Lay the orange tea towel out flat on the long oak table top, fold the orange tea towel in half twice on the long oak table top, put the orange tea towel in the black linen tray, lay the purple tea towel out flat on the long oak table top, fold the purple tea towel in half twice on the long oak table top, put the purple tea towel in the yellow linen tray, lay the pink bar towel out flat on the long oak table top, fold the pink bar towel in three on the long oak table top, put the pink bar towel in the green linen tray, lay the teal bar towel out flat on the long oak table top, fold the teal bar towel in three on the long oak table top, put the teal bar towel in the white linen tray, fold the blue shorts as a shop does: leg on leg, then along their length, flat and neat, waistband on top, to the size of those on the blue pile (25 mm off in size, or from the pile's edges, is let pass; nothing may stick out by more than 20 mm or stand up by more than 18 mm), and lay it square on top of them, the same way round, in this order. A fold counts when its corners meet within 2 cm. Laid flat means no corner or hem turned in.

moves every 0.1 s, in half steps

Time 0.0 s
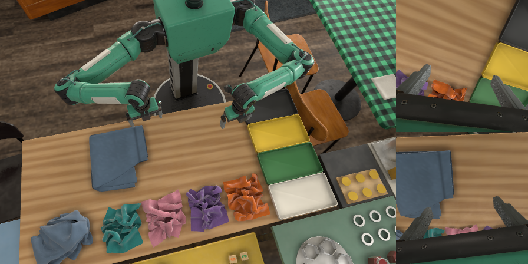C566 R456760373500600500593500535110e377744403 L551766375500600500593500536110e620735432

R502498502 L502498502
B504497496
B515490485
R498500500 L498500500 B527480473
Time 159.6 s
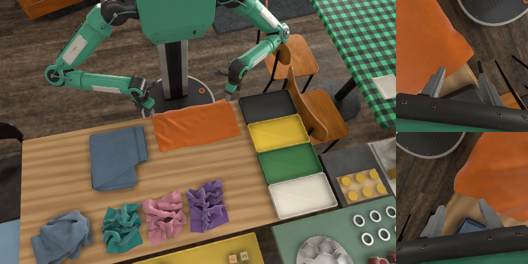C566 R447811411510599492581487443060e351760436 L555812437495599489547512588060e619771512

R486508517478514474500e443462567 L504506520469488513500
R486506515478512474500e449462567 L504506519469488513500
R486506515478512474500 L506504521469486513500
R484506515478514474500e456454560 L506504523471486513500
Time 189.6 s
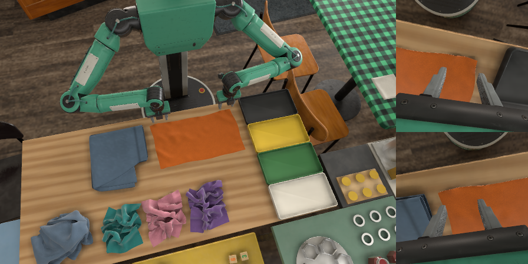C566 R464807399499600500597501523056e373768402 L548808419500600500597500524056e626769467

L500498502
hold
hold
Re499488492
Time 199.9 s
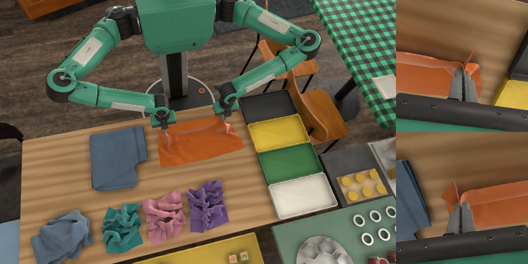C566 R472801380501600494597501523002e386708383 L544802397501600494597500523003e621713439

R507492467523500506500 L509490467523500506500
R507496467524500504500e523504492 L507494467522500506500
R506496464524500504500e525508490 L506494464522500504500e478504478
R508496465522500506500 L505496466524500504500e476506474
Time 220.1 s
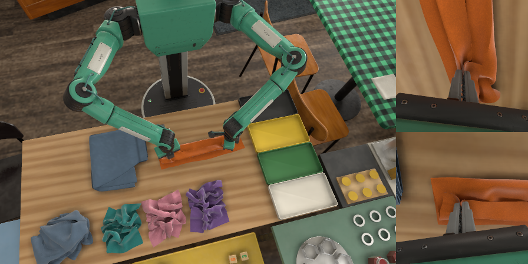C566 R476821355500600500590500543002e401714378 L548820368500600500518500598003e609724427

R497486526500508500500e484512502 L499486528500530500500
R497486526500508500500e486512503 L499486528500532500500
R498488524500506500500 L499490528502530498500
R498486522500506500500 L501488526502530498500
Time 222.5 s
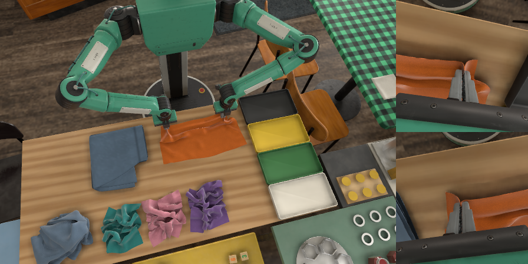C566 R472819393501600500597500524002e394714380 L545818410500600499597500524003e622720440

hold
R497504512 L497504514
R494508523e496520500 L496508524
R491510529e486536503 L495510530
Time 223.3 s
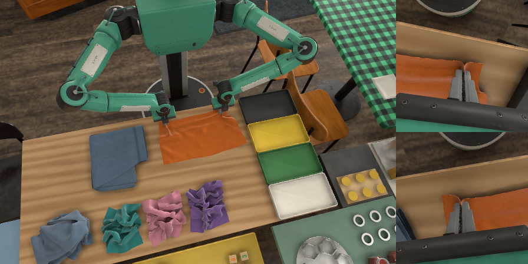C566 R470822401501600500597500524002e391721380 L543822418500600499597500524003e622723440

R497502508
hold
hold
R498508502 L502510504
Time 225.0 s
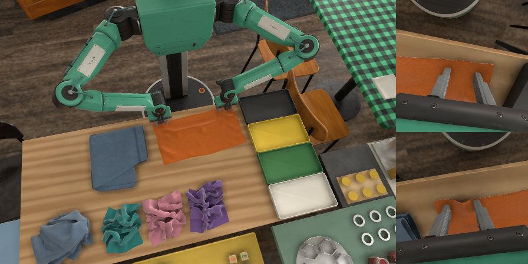C566 R464824402500600500597500524042e386724382 L547824422500600500597500523041e625724444

hold
hold
hold
R500484500 L502482502
R502462496498500500500 L500460500
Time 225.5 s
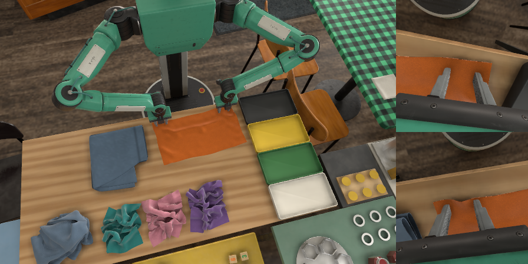C566 R464824401500600500597500524041e385723383 L548823422500600500597500523041e626723444

R511442487494500499500 L495438485494500499500
R518432478488500497500 L493430469488500497500
R523430470486500497500 L492428461486500497500e489452493
R523428468486500497500 L492428459486500497500
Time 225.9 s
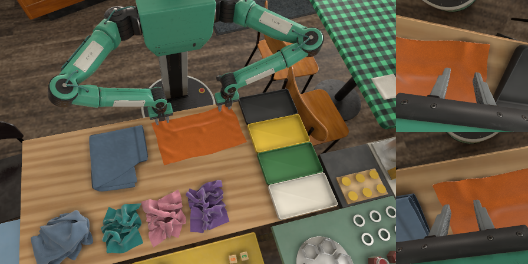C566 R468810397502600493597500524041e385715383 L547809416501600493597500523041e626714445

R525428470486500497500 L492428459486500497500
R525426470486500497500 L492428461486500497500
R525424466486500497500e508452505 L494426461486500497500
R521430466488500497500e507454507 L494430463486500497500
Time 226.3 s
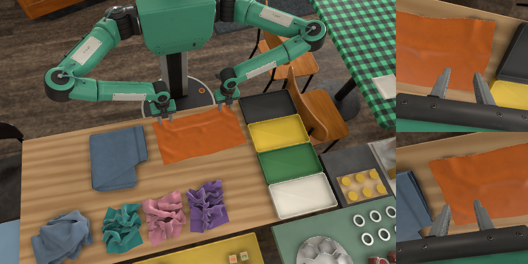C566 R473794389504598483597500524041e386705384 L545794407504598483597500523041e624705445

R514456481492500497500 L496456478
R505484494 L499484492
hold
hold
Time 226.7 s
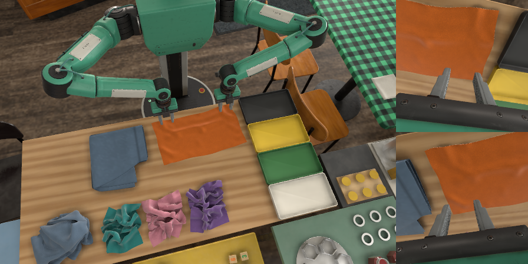C566 R475789386505598480597500524041e386702385 L545788404505598480597500523041e624702445

R498506500502516500514 L504506500500484502514
R494510495504530498500 L508510499502468504500
R495512493504536496500 L510510497504460504500
R497512494504538496500 L510510497504460504500e498506496
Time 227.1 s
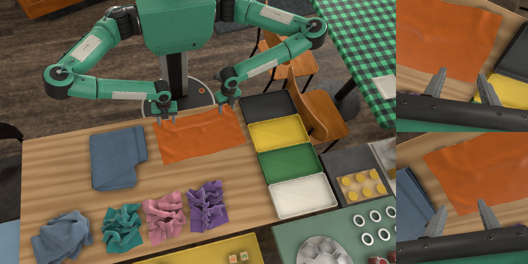C566 R474791385503598481600498506055e386704384 L546790403506598482591502541055e624704445

R497512494504538498500 L508510499502462504500
R497510494504536498500 L510510499502462504500
R497510494504536496500 L510512499504460504500
R497510494504536496500e502508498 L510512499503460506500
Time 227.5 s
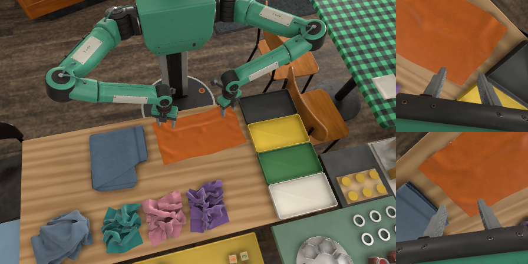C566 R474793384500599484598497478055e387707384 L549793402507599486575504566055e624706445

R495512491504536496500 L508512499501462506500
R497512492504536496500 L508512499502462504500
R497510494504538496500 L508512499504462504500e500508496
R497512494504538498500 L508512499504462504500
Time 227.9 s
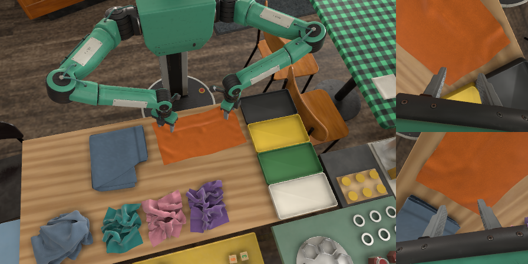C566 R473796382499599488588496452055e387709383 L551796401507599491552504585055e625709445

R497512494504536498500 L510512499502462504500
R496512496504536496500 L510512501502460504500
R497508494504536496500 L510510499502460504500
R497510492504536496500 L510510499501462506500
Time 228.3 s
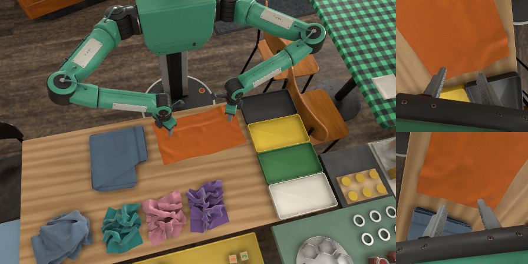C566 R472799380498600492571496430055e386711383 L553798401506600494525504597055e626711446

R497510492504536496500 L510510499503462506500
R497510492504536496500 L510512501504462504500e504508504
R499510492504536496500e500510498 L508512499502462504500e502506504
R499512492504536498500e500508498 L506510499502462504500
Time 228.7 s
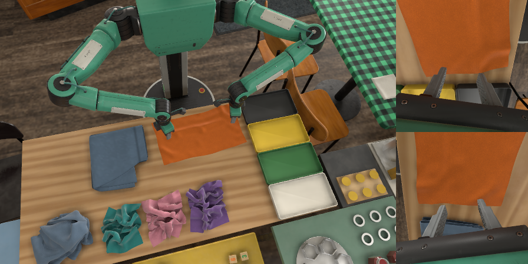C566 R472801378499600497549498413055e385714383 L555801400503600498497503600055e628714448

R501510492504536498500e500508498 L508508499504460504500
R501512494504534496500e502512498 L508512499504464504500
R500508496502522498500e500508498 L504506500502478504500
hold
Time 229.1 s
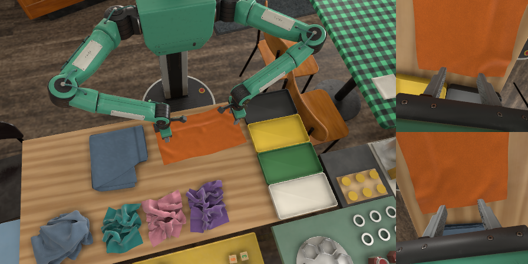C566 R472804376500600500528500404055e385716383 L557803400500600500473500596055e629715448

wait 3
R498498502
hold
R498498502
hold
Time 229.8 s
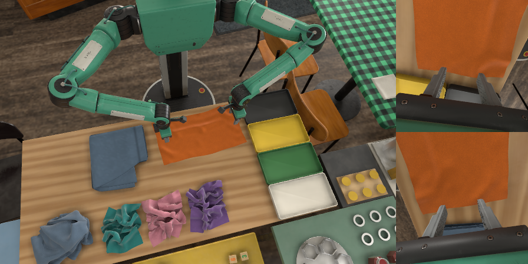C566 R472804376499600500528500404055e385716383 L557803400500600500472500596055e629715449

hold
R498530502 L500532502498496500500
R496564502500498498500 L500566504498494500500
R496580504 L497582506500494498500
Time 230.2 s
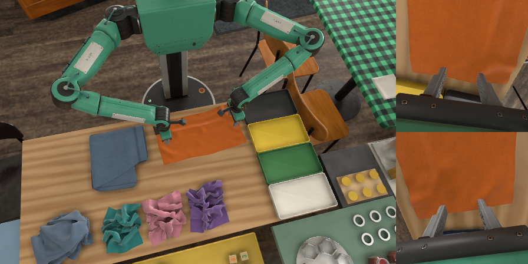C566 R471813376500600500529500404055e386720383 L557813400500600500470500595055e628719447

R496572504500498500500 L497574508
R498544504 L497544508500498500500
L500512504
hold
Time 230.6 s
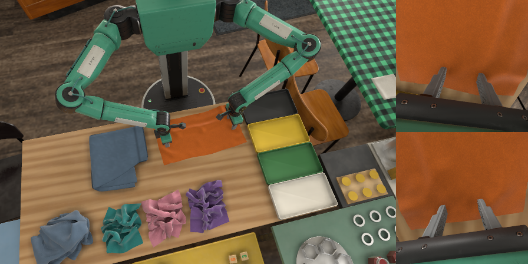C566 R471821376500600500530500404055e387726382 L556821401500600500468500595055e627725446

hold
hold
hold
hold
R502500500
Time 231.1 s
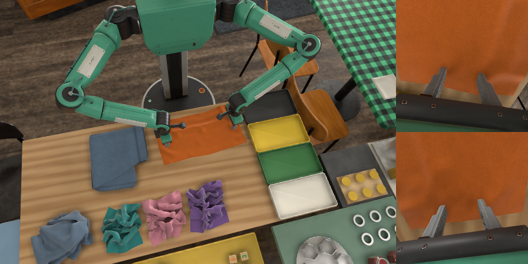C566 R471821376500600500530500404055e387726382 L556821401500600500468500595055e627725446

hold
R500498502
hold
hold
R500508502 L500506502
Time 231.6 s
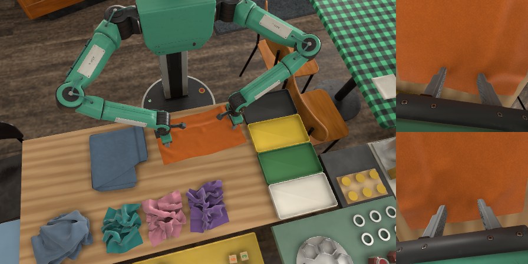C566 R471821376500600500530500404055e387726382 L556821401500600500468500595055e627725446

R500516504 L502514502
R498520504e508508497 L502518502
R498518504500498500500 L500516502e495508493
L500510502
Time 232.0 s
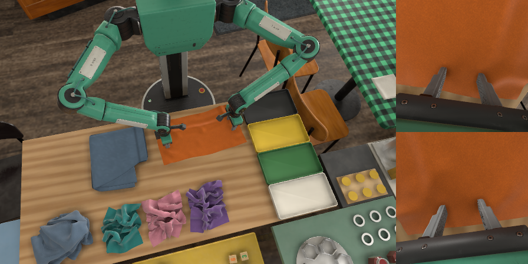C566 R471825376500600500530500405055e389727381 L557824401500600500469500595055e627727445

hold
hold
hold
R500502502502500500497 L500500502500498500497
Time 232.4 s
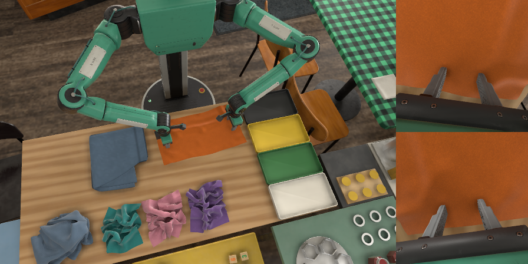C566 R471825376500600500531500405055e389727381 L557825401500600500468500595055e626727445

hold
R498502502500500500497 L500500502498500500497
hold
R498502504500500500497 L500500502500500500497
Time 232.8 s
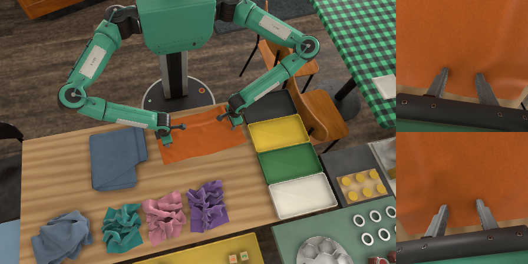C566 R471825376500600500531500405047e389727381 L557824401500600499468501595047e627727445

hold
R498502502500500500497 L500500500500500500497
hold
R498502502500502500497 L500500502500500500497
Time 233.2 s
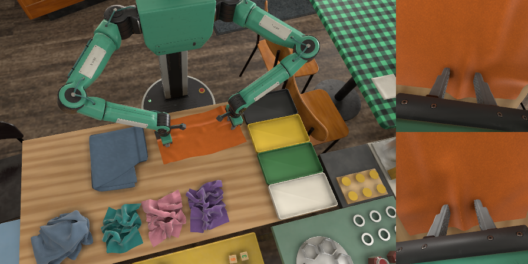C566 R471825376500600500530500405042e389727381 L557825401500600500468500595041e626727445

hold
R500502502500500500497 L500500502500500500497
hold
R498502502500500500497 L500500502498500500497
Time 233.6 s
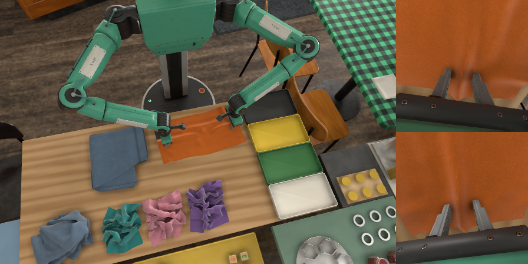C566 R471825376500600500530500405036e389727381 L557825401500600500468500595035e627727445

hold
R498502502500500500497 L500500500500500500497
hold
R500502502500500500497 L500500500500500500497
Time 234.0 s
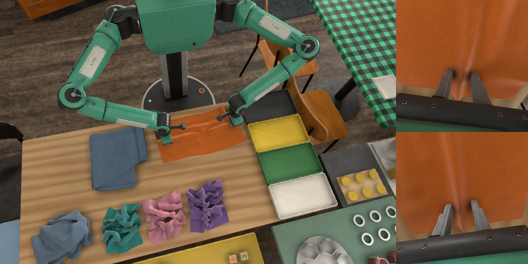C566 R471825376500600500530500405030e389727381 L557825401500600500468500595029e627727445

hold
R498502502500500500497 L498500502500500500497
hold
R498502502500500500497 L500500502500500500497
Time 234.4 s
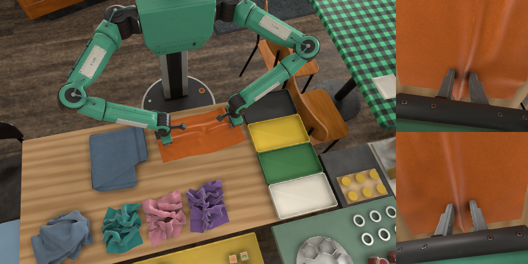C566 R471825376500600500530500405025e389727381 L557825401500600500468500595023e627727445

hold
R500502502500500500497 L500500502500500500497
hold
R498502502502500500497 L500500502500500500497
